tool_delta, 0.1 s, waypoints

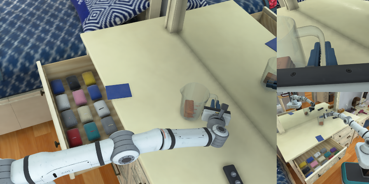R 405 953 785, 20 25 95, 98 1 -21, 9. Camera 1310, 5 75 66, 100 -6 0

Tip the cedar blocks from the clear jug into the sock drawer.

R521496495499500499491
